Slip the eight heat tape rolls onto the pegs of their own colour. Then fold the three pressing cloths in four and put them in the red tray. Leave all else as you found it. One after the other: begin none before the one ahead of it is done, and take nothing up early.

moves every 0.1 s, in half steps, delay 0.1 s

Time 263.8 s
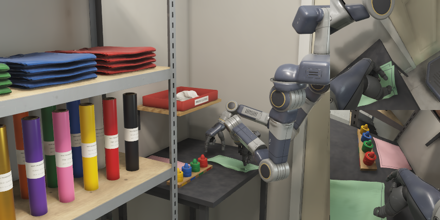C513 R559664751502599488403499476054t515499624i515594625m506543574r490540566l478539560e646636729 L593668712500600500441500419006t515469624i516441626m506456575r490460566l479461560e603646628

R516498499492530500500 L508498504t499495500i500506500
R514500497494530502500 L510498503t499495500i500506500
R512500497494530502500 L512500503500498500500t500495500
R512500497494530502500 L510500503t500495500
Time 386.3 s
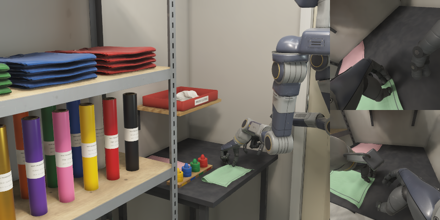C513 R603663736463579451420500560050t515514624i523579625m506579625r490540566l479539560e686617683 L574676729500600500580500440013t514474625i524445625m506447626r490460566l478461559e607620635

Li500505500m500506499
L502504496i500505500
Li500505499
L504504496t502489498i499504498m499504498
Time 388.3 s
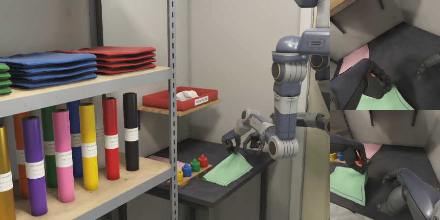C513 R603663736463579451420500560050t515514624i523579625m506579625r490540566l479539560e686617683 L577657724512598517580500440000t516467624i523456623m508453626r490457556l478458551e609621623

L504480492
L502490496502500498500
hold
hold
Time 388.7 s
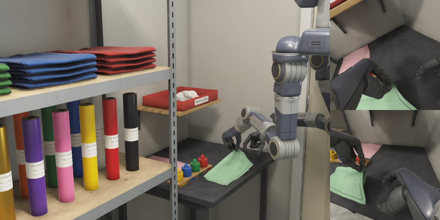C513 R603663736463579451420500560050t515514624i523579625m506579625r490540566l479539560e686617683 L578655724515597519580500440000t516467624i523456623m507453626r490457556l478458551e610621622

hold
hold
hold
hold
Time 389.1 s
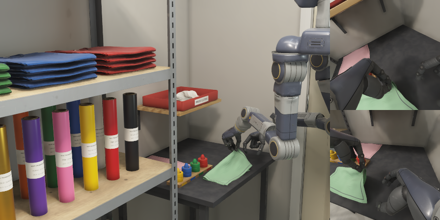C513 R603663736463579451420500560050t515514624i523579625m506579625r490540566l479539560e686617683 L578655724515597519580500440000t516467624i523456623m507453626r490457556l478458551e610621622

hold
hold
hold
L500492494504500498500
L497484490508500496500
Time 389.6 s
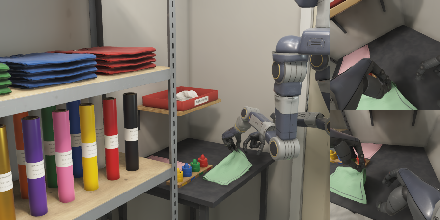C513 R603663736463579451420500560050t515514624i523579625m506579625r490540566l479539560e686617683 L578655724515597519580500440000t516467624i523456623m507453626r490457556l478458551e610621622

L497478484511500491500
L497476482515500489500
L497474482517500489500
L495472482517500489500
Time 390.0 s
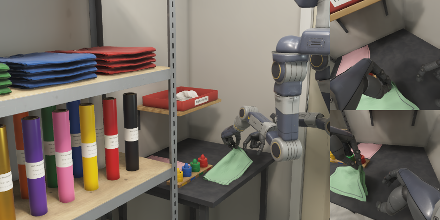C513 R603663736463579451420500560050t515514624i523579625m506579625r490540566l479539560e686617683 L577650721521594528580500440000t516467624i523456623m507453626r490457556l478458551e611621617

L495472482515500487500
L499472482515500487500
L499474482513500489500
L501480484511500491500
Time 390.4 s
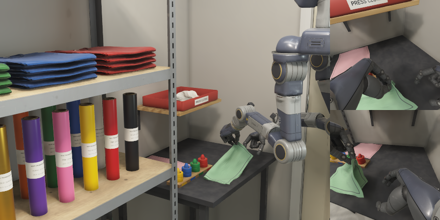C513 R603663736463579451420500560050t515514624i523579625m506579625r490540566l479539560e686617683 L577644718529587539580500441000t516467624i523456623m507453626r490457556l478458551e613621612

L499484488510500493500
L499488490508500496500
hold
hold
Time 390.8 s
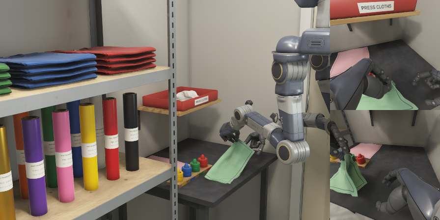C513 R603663736463579451420500560050t515514624i523579625m506579625r490540566l479539560e686617683 L576640716533583545580500441000t516467624i523456623m507453626r490457556l478458551e615620609

hold
hold
hold
L504500500
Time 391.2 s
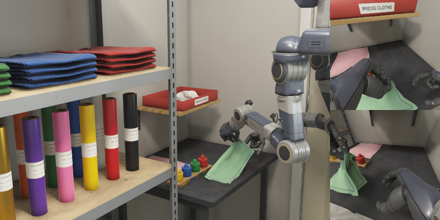C513 R603663736463579451420500560050t515514624i523579625m506579625r490540566l479539560e686617683 L576640716533583545580500441000t516467624i523456623m507453626r490457556l478458551e614620609

hold
hold
hold
hold
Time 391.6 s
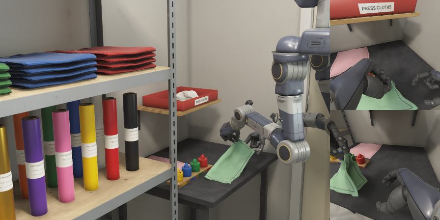C513 R603663736463579451420500560050t515514624i523579625m506579625r490540566l479539560e686617683 L577641716533583544580500440000t516467624i523456623m507453626r490457556l478458551e614620609

hold
R498490498498500500500t500492500i500508500m500508500 L500488494502500498500
R496480496496500502500t500485500i500515500m500515500 L497476490504500498500
R492468495494500504500 L493466488506500496500
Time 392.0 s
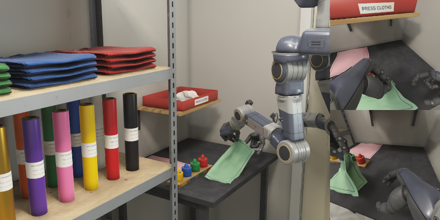C513 R603662736463578450420500560059t515510624i523584626m506584625r490540566l479539560e686617683 L576639715534582545580499440000t516467624i523456623m507453626r490457556l478458551e615620609

R490462495492500506500 L491460485508500496500
R488460495490500507500 L489458485508500496500
R490462495490500507500 L487458485508500494500
R490460497492500506500 L487456485508500494500
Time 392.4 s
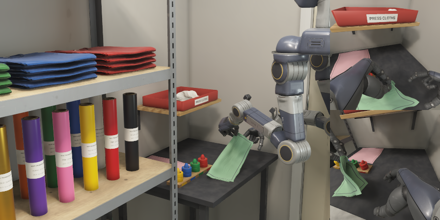C513 R600654735460573446420500560079t515499624i523594626m506594625r490540566l479539560e685618684 L574630713537579550580500441000t516467624i523456623m507453626r490457556l478458551e615620610

R490458499492500506500 L491458485508502496500
R488458497492500506500 L493458484508502496500m497511493
R488462495490500507500 L491458483508500494500
R489460491490498507500 L491458483508500494500
